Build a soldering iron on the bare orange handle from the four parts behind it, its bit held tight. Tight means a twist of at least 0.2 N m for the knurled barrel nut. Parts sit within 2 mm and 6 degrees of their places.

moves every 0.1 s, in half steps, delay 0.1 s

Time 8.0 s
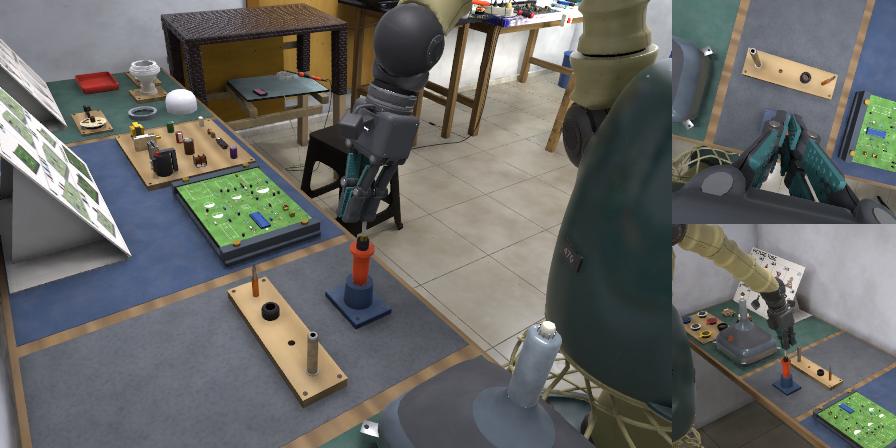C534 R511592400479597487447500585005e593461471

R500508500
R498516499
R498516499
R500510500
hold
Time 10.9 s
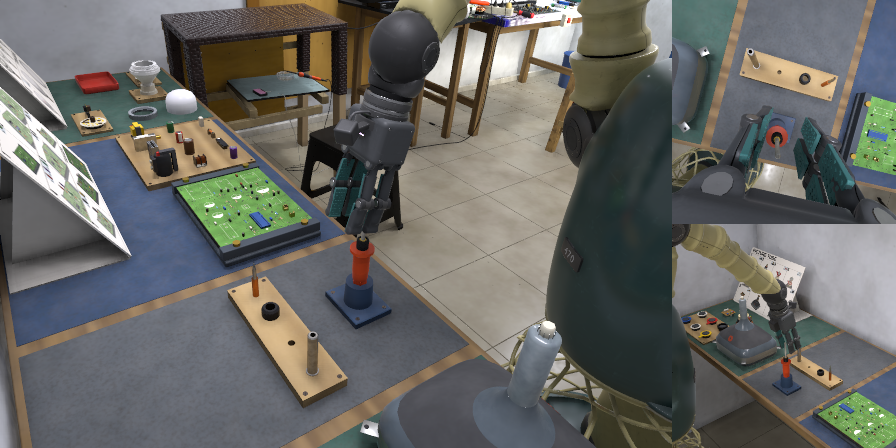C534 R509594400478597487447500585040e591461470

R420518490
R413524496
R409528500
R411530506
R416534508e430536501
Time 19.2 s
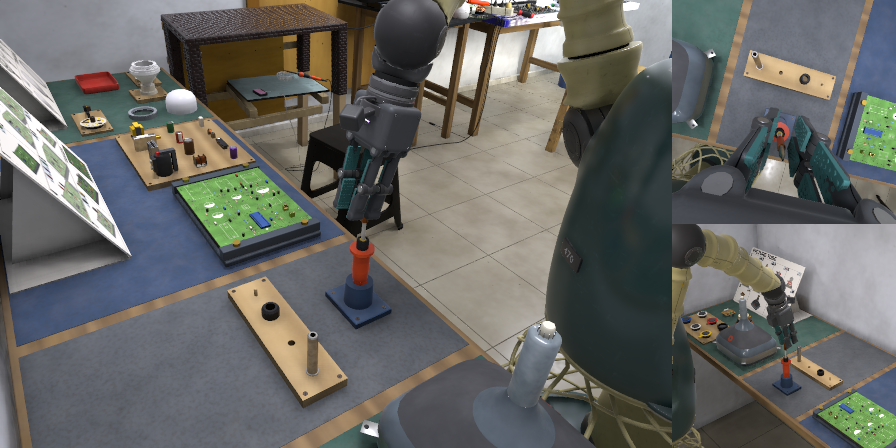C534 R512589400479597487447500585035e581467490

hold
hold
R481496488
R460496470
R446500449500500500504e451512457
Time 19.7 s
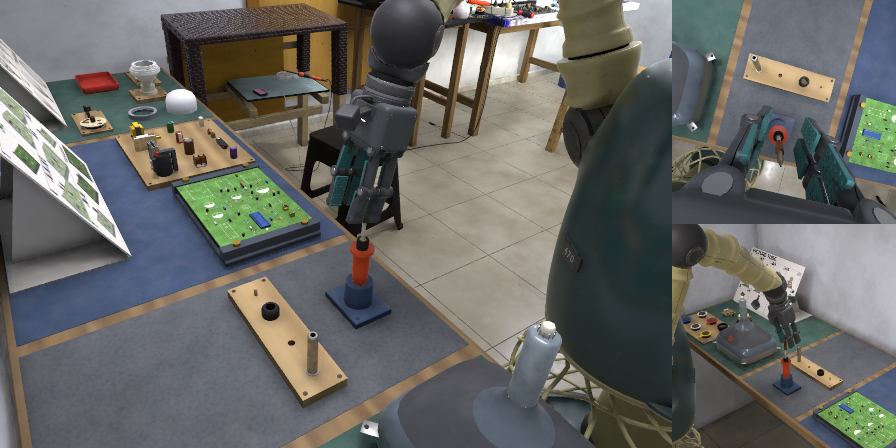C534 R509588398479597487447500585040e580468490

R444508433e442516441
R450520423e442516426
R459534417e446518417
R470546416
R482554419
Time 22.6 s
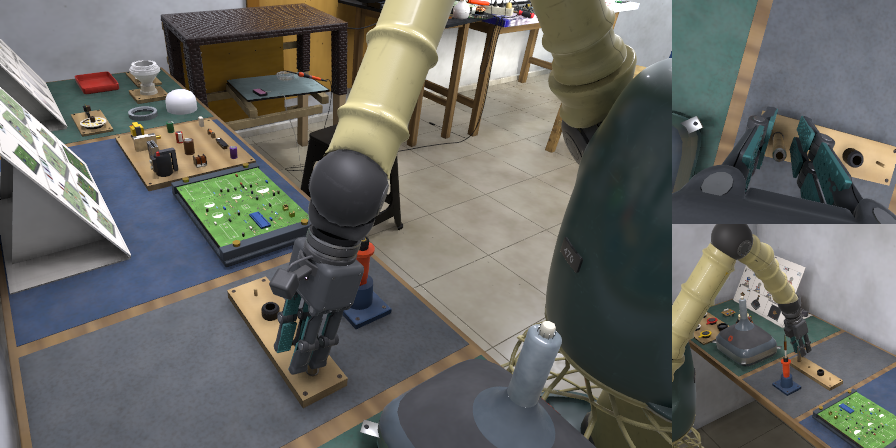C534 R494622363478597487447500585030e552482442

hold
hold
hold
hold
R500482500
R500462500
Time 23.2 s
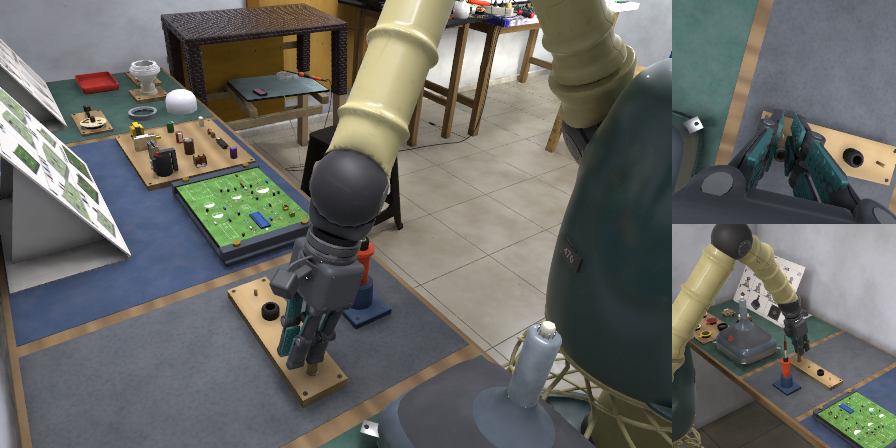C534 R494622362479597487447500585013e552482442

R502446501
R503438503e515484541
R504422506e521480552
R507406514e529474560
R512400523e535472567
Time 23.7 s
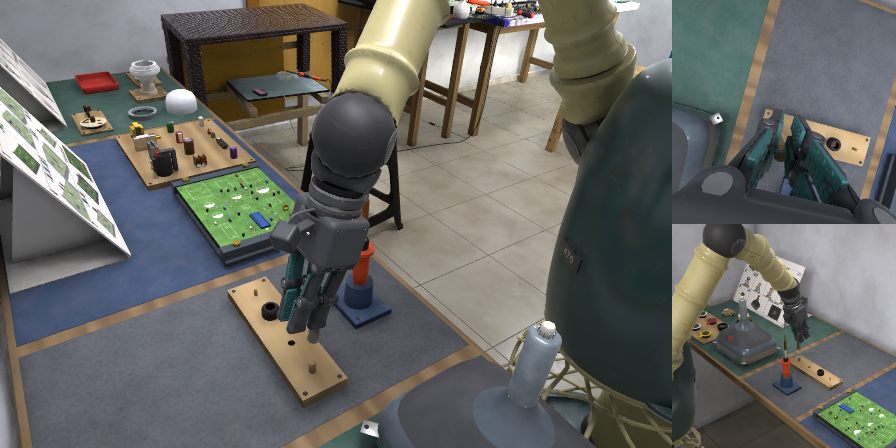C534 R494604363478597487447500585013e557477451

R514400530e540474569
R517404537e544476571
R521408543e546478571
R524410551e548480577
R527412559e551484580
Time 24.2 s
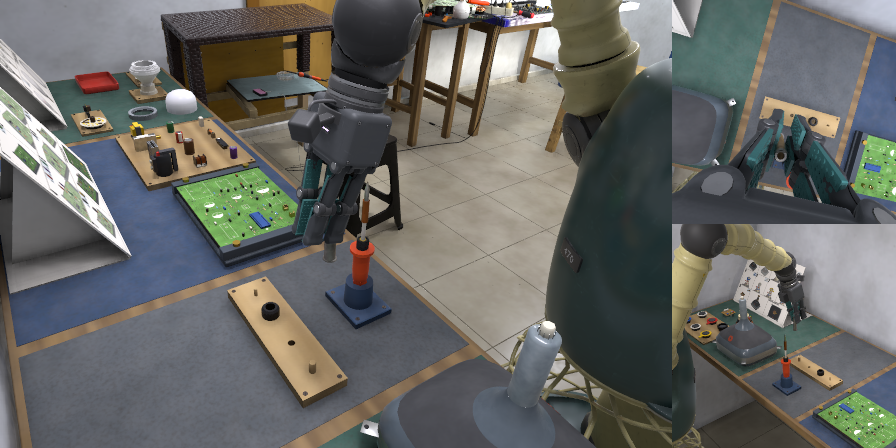C534 R499578373478597486447500585013e569470470

R531418565e549490586
R535426567e527508607
R533442570e496532627
R530464573e479548628
R523496564e486538594
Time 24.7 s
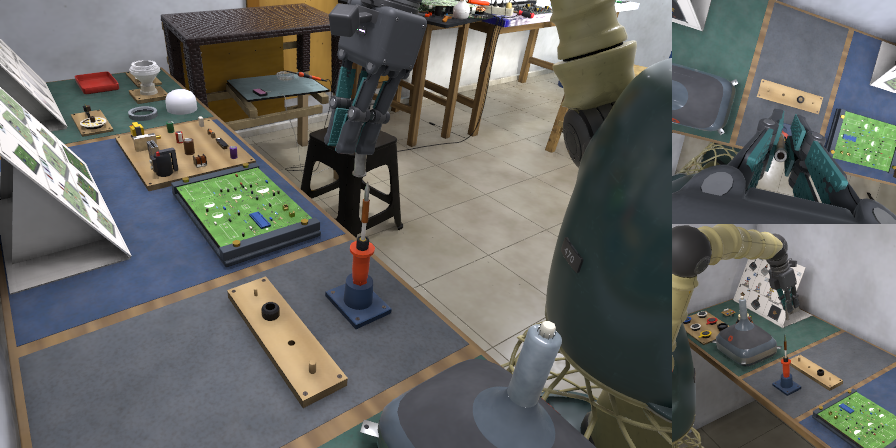C534 R508559391478597486447500585013e578471497

R520524545e484532563
R512542523e470532540
R503548508e471522518
R499546502e480510500
R501536498e487504495
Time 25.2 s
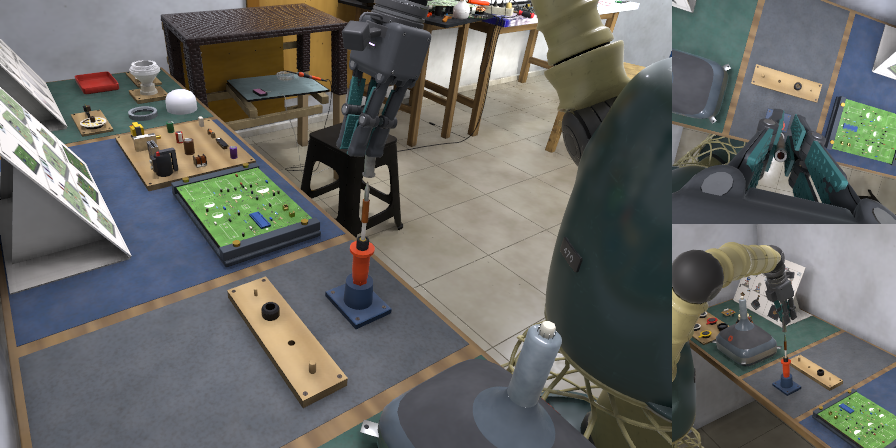C534 R511567400479597487447500585013e572480514

R499530497
R498526499
R498522499
R500516500
hold
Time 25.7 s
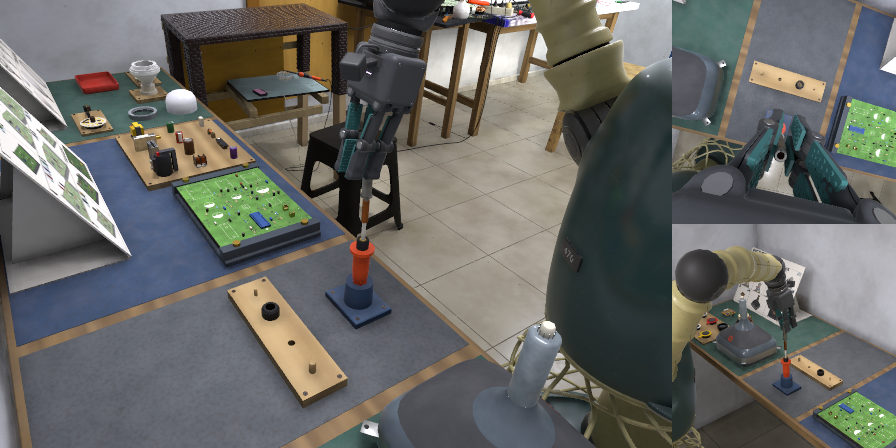C534 R511574400479597487447500585013e569480512

hold
hold
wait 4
R502500501
R502502501500498500500
R503502499500484500500
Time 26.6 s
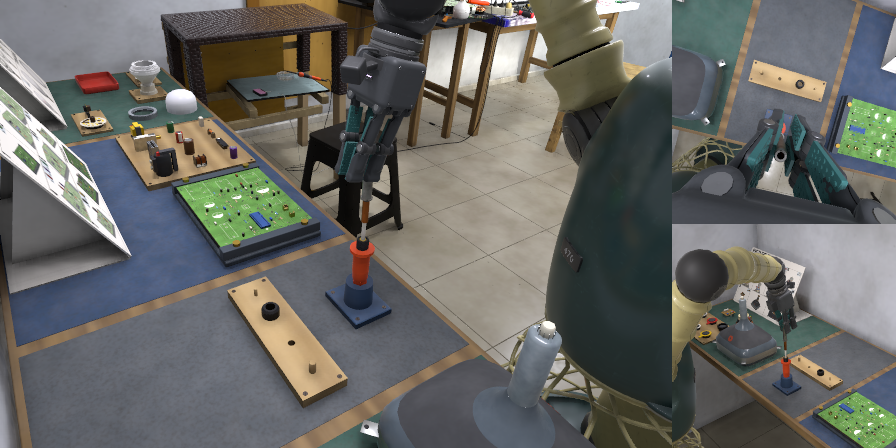C534 R511575400478597487447500585013e569480512

R503504497500470500500
R503506499498464499500e468538534
R503506497498462499500
R503502497500460500500
R504502495500460500500e468538525
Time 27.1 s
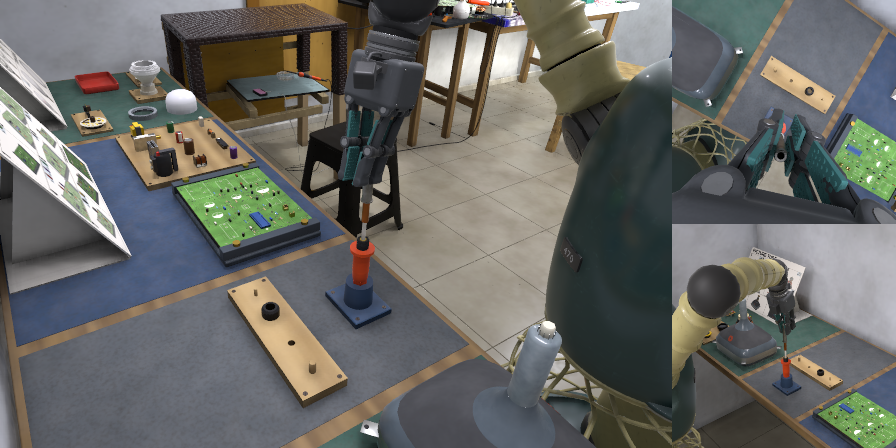C534 R512576400483597481424500565013e563487518

R504504495500462500500
R503504497500462500500
R505502498500462500500e470538520
R505504498500464500500
R500504500500478500500
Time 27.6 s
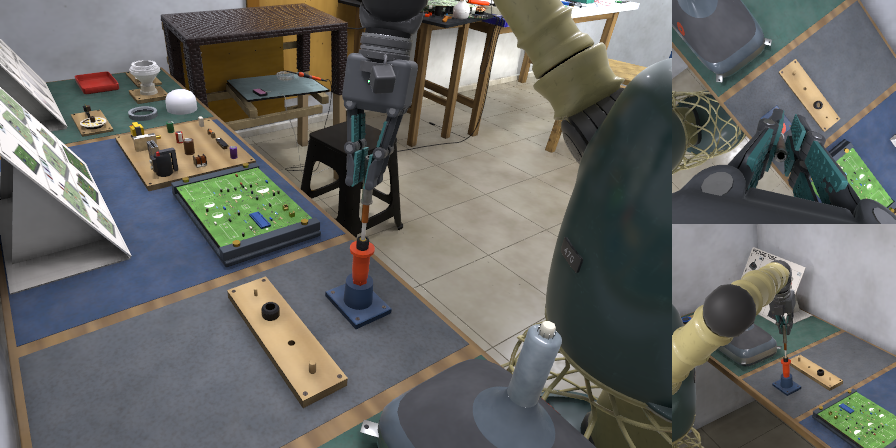C534 R513577399491597476406499534013e555497524

hold
hold
hold
R501500498
hold
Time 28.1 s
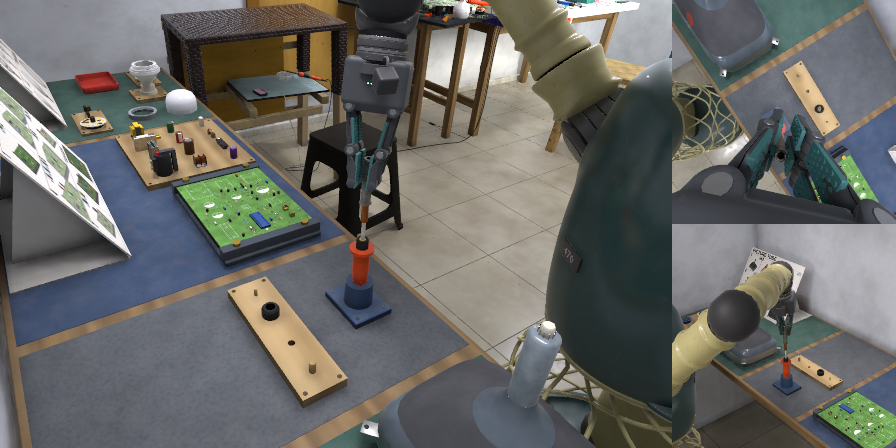C534 R513577399492597476404500528013e553499526

hold
R501500498
hold
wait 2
R500506500500494500500
R503516499500486500500
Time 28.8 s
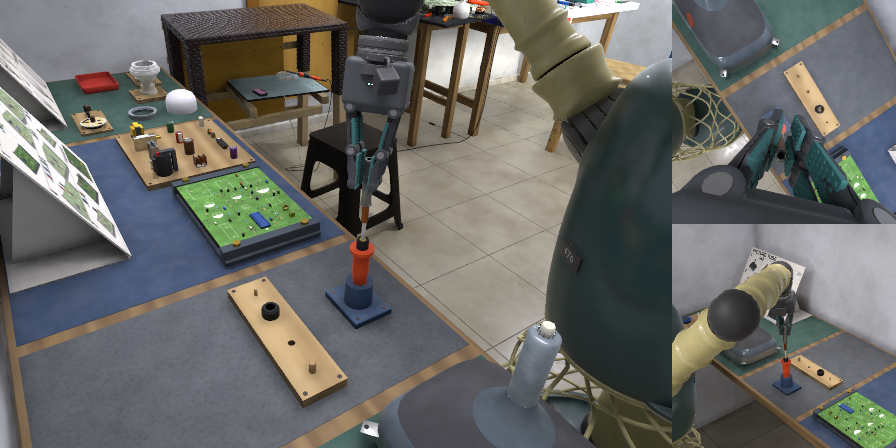C534 R513577399492597476404499528013e553499525

R503526499500478500500
R504534500500472500500
R504538500501470498500
R504538500500470500500e465540507
R503534499500470500500e467538506
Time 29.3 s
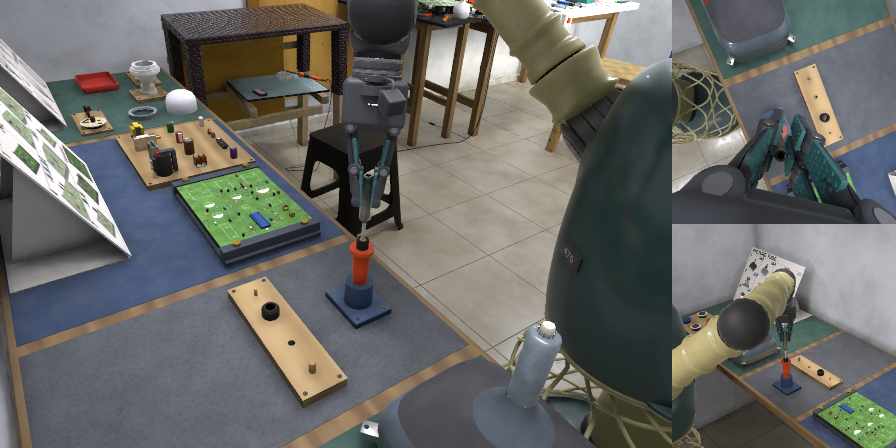C534 R514584399498597475400500507013e547505526

R503530499500474500500e475530503
R503522499500480500500
R503516499500486500500
R502512501
R500510500
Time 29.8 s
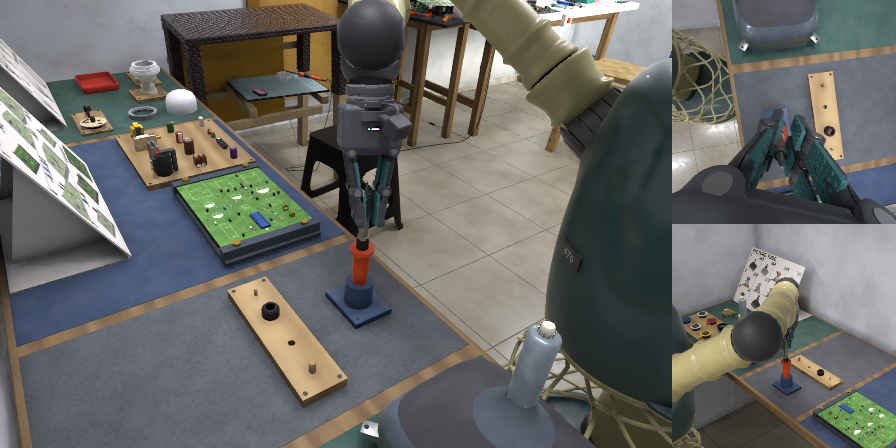C534 R514592398504597475401500485013e541513527

hold
hold
R500504500500500500529
hold
hold
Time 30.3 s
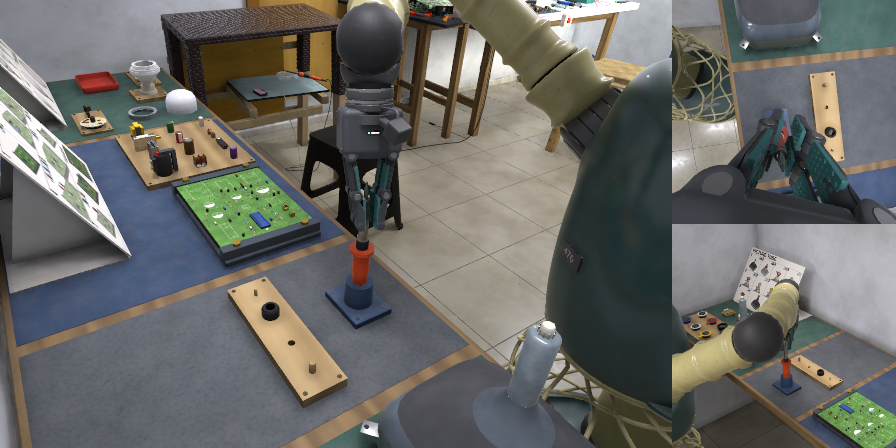C534 R514593399504597475401500484019e541513527

hold
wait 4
R500498500
hold
hold
hold
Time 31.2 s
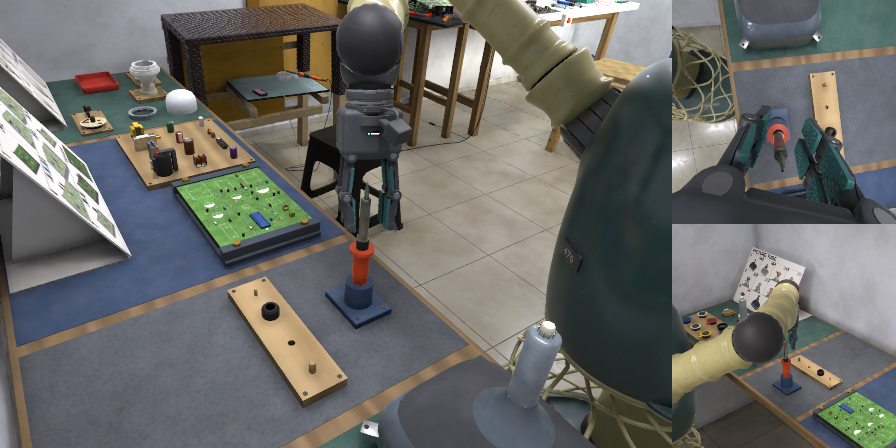C534 R514593399504597475401500484042e541513527

R501496477503496499504
R501496451506492500500
R493502430508488501500e463484419
R479510426510484502500e455494411
R457528447509482504500e455508422
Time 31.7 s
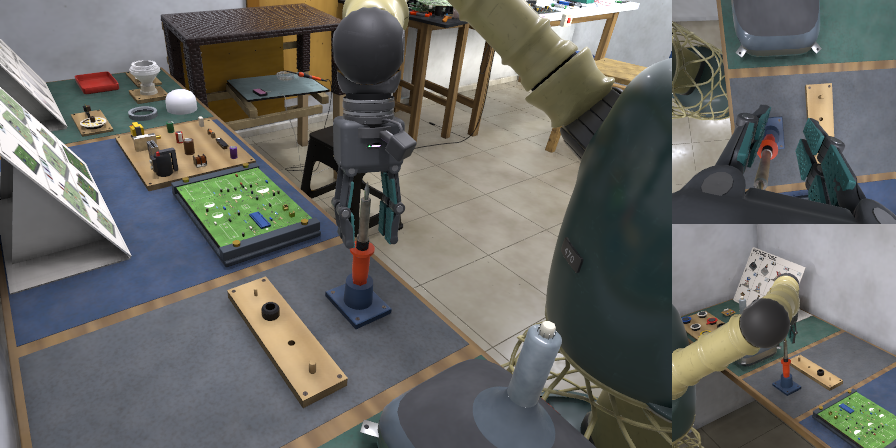C534 R513593388505598480403500477046e536510517

R439544470509482504504e456520440
R429556494511482505500e459532459
R422564510511482505500e464536472
R422568521510482507500e469538480
R424566531510482507500e472536488
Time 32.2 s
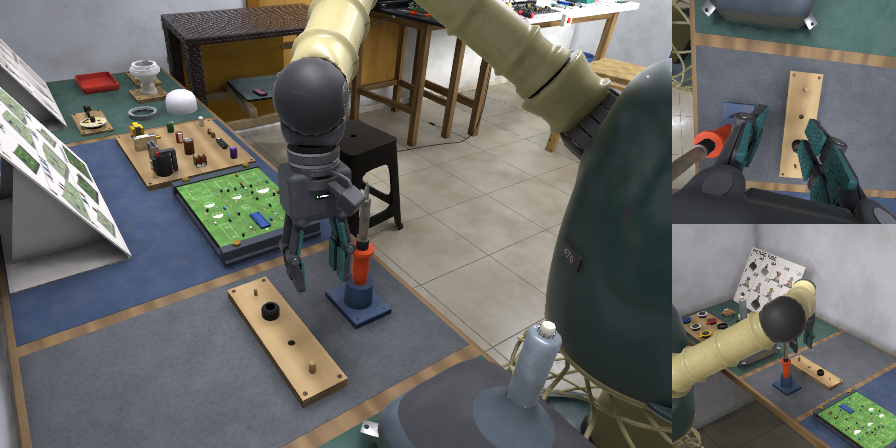C534 R495607383504599491408501461050e524516501

R431564534510482507500e475534492
R441560532510484507500e479530493
R459552524508488506500e485524494
R479538515504492506500e493514497
R492520509503496503500e496506498
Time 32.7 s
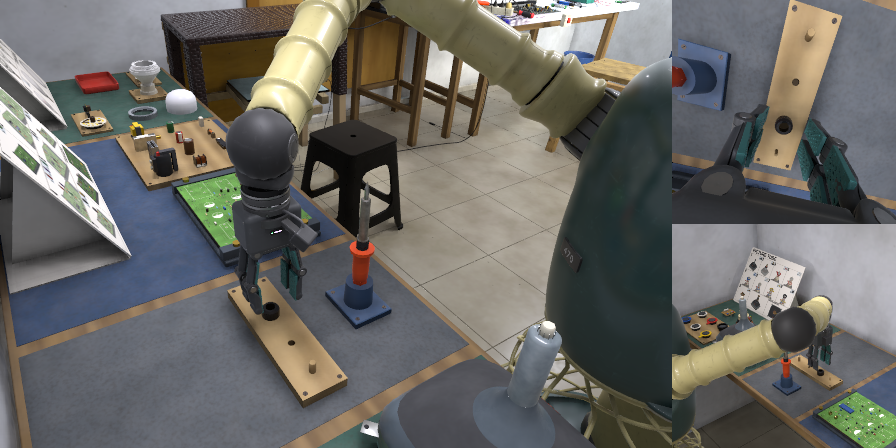C534 R480622390501600500415501448050e518526498

hold
hold
hold
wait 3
R501516498500500500503
R501530498500500500491
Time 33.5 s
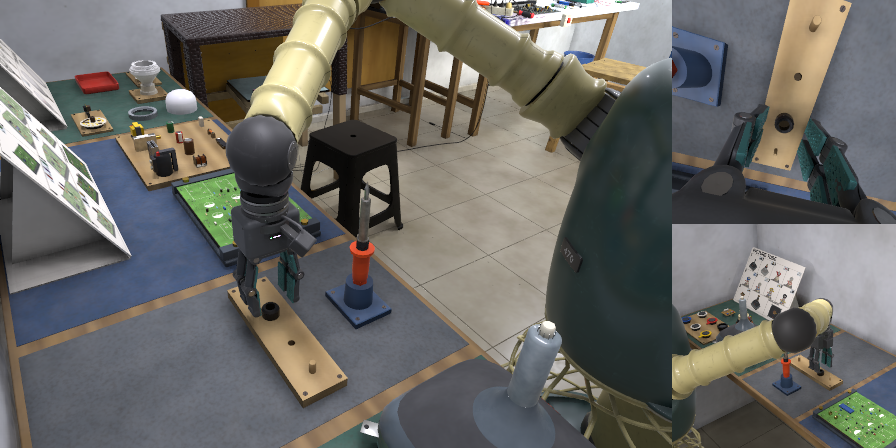C534 R479624391500600501415500447050e517526498

R501530498
R498520499
R500510500
hold
hold
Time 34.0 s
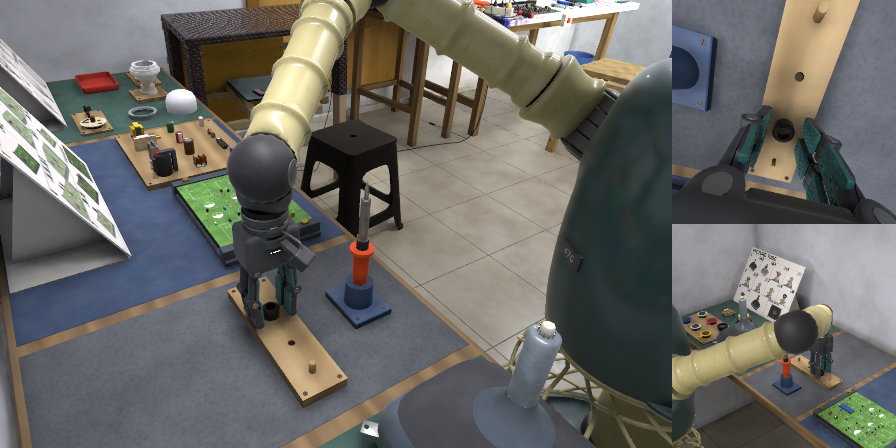C534 R479630391500600501415500447041e516528497

R500498500499500502460
hold
R500500500500500500500
hold
hold
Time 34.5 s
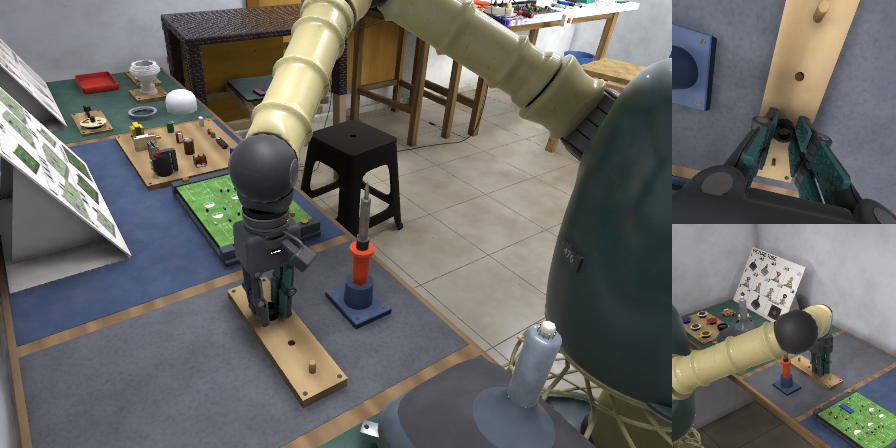C534 R479630391499600500415500447024e516528497

hold
R500482500e502498505
R502460501e509488510
R508434501e519474512
R514416502e525464513
R520406504e530458517
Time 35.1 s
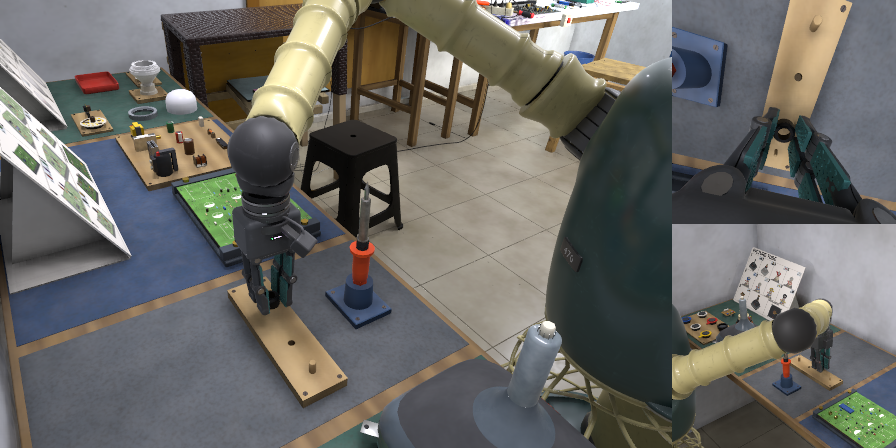C534 R480622391499600500415499447024e518525499

R527404509e533456518
R535406510e536458522
R541408511e538458523
R547410511e540458523
R552410511e540460523
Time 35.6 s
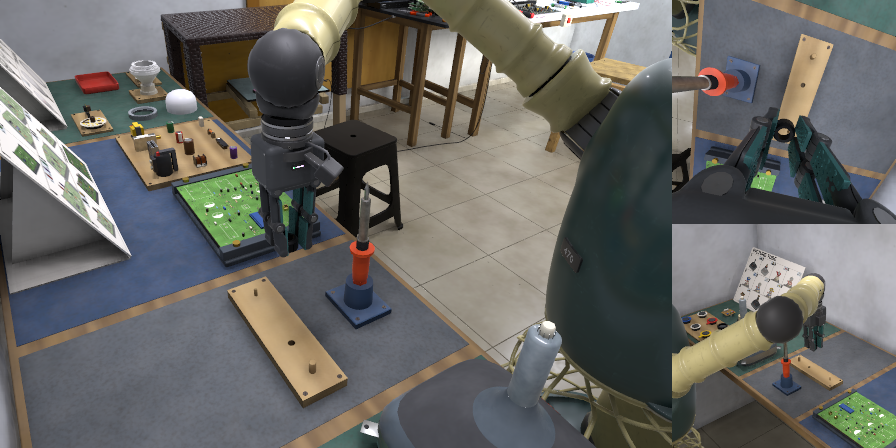C534 R488596394499600500415499447024e527514505

R555410513e542462524
R556414517e544464525
R559422520e545468528
R559434520e540474528
R553458518
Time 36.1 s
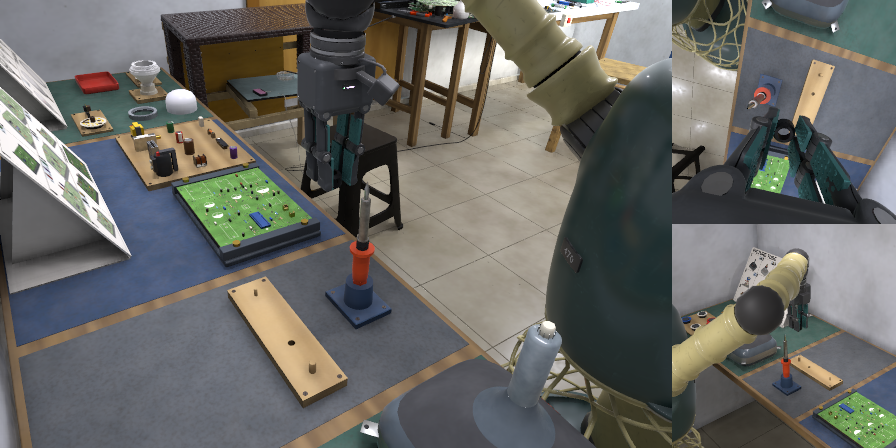C534 R503573398499600500415499447024e540503512

R543486516
R529520512
R517542507
R506544502
R503538499e487514501
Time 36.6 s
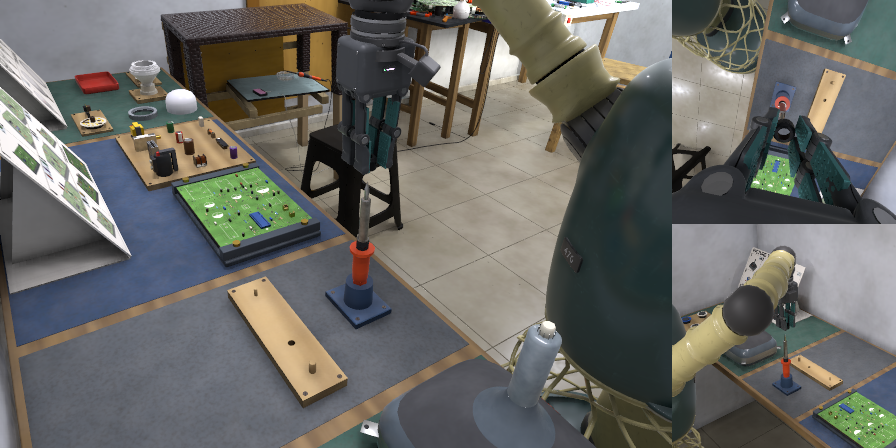C534 R513572402499600500415500447024e545501517

R503534499
R500534500
R498530499
R500526500
R500520500
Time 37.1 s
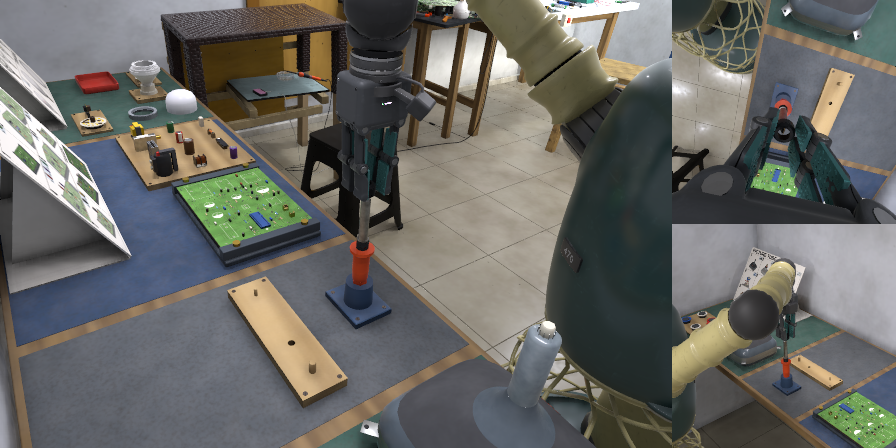C534 R513581402500600501415500447024e542504517

R500516500
hold
hold
hold
R500500500
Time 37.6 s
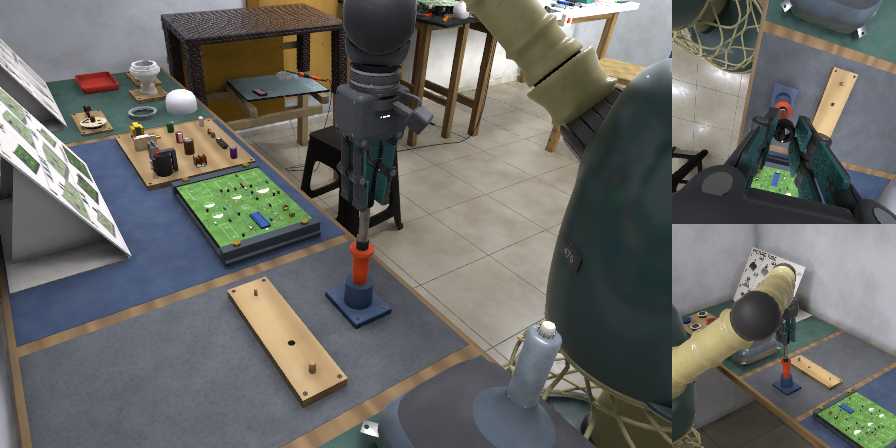C534 R513585402499600500415500447024e541505517

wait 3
R503500499
R504502502500498500500
R502502501500484500500e491514507
R500502500500466500500
R500504500500448500500
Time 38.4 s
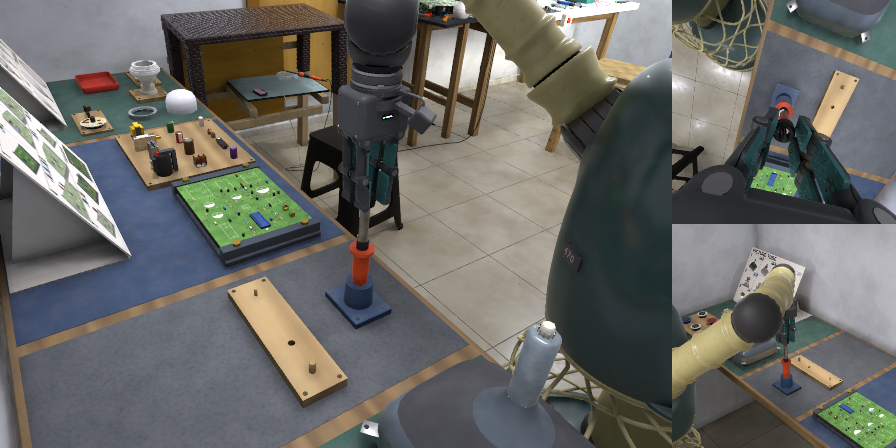C534 R514585402499600500420500440024e540506517

R501502498500434500500e476534510
R501502498500428500500
R501504498500426500500e475538507
R503502499500426500500
R502502501500428500500e479536509
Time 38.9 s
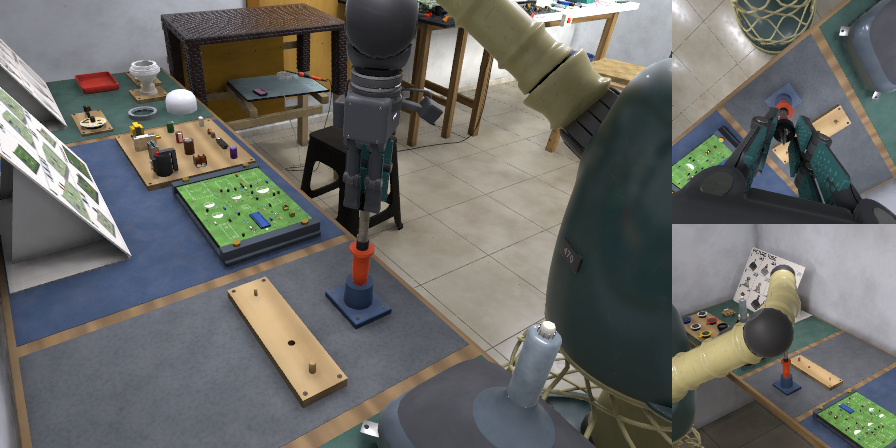C534 R514586402499600500472500404024e534515520

R499502502500428500500
R498502499501428498500e479536504
R501502498501426498500
R501502498502426501500e480532502
R502502501499428502500
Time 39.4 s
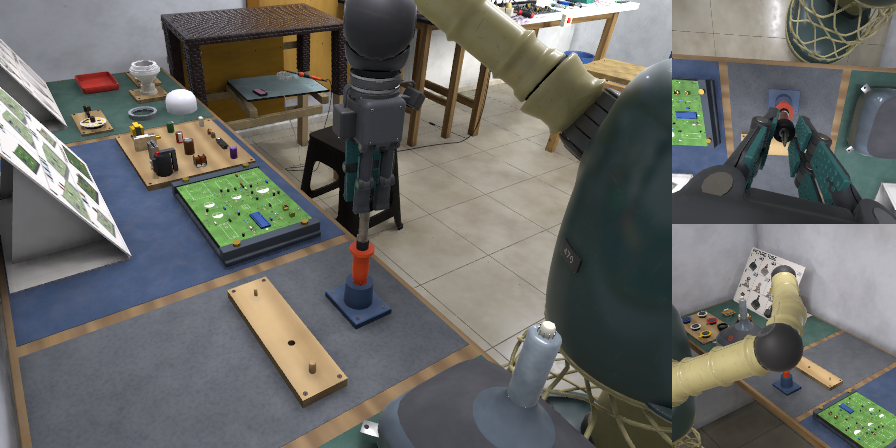C534 R514587402500600500540500408024e529524521

R500504500500428500500
R500504500500426500500e482534501
R501502498500432500500
R501502498500458500500
hold
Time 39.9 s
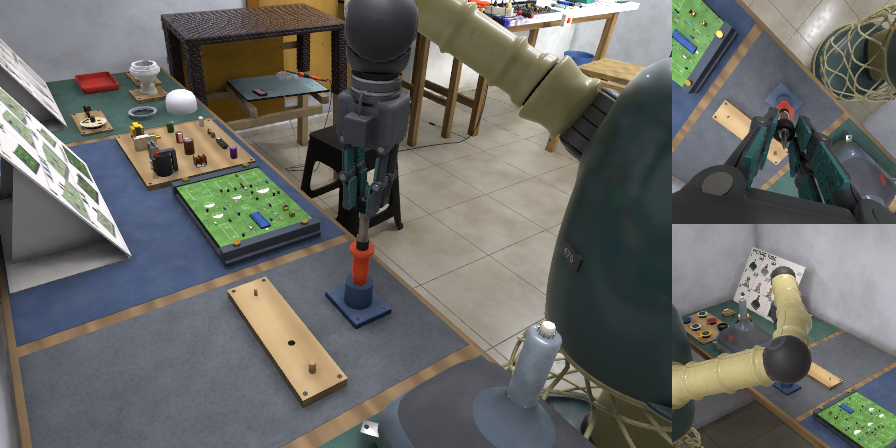C534 R514587402500600499587500451024e524533522

hold
R500500500
R500502500500498500500
R500508500500494500500
R500516500500488500500
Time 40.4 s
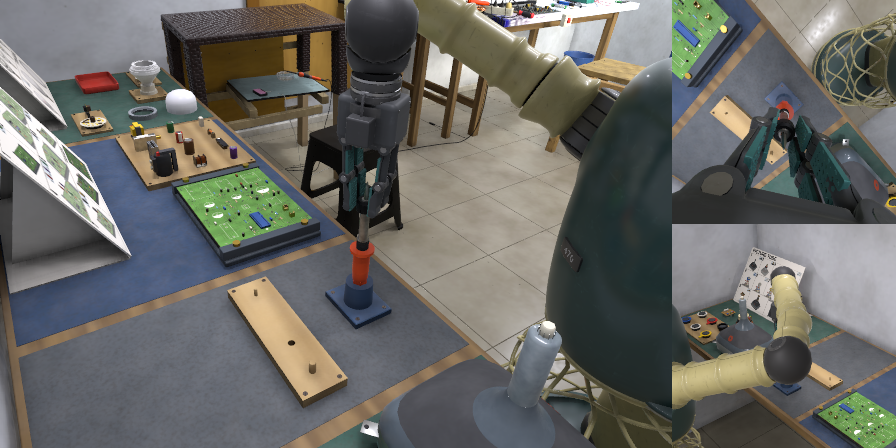C534 R514588402500600499589500454024e524533522

R500528500500480500500e487526499
R500538500500474500500e485534500
R498540499500472500500e487530499
R498536499500474500500e489526500
R501526498500480500500e492520499
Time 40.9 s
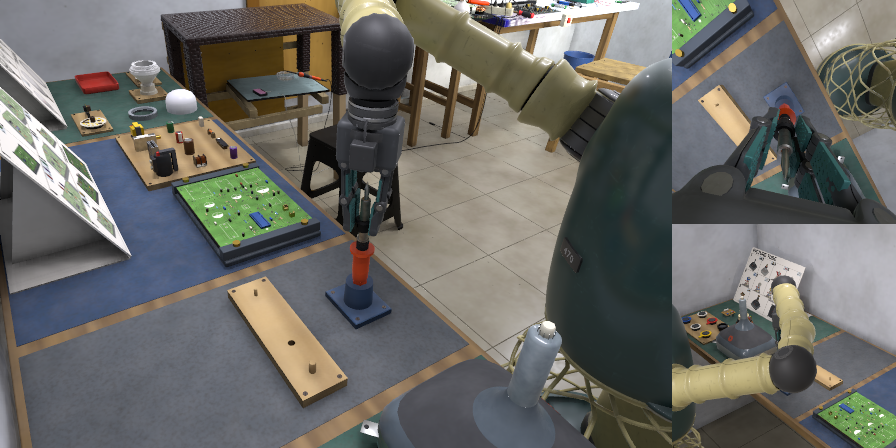C534 R514596402500600499597500474024e521539522

R501520498500486500500e494514500
R501514498e496510500
R501510498500498500500
R501510498
R501510498
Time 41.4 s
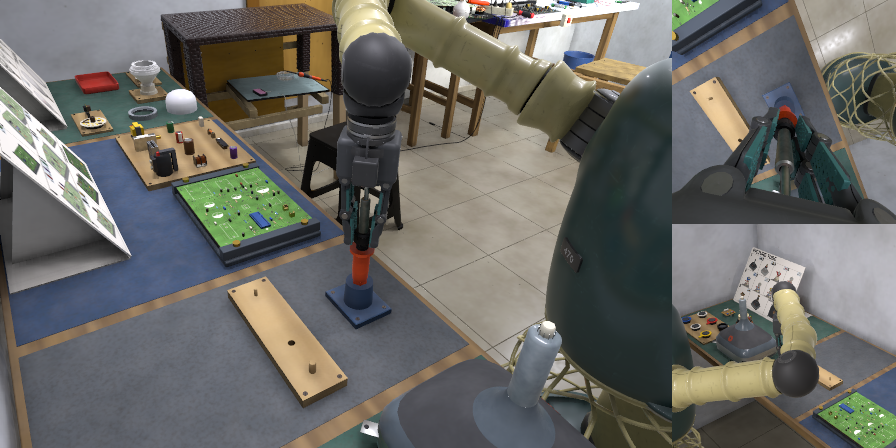C534 R514601402500600499599500483024e520543522

hold
R500504500
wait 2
R500504500500544500500
R500504500500586500500e512472498
R500504500500602500500e512472498
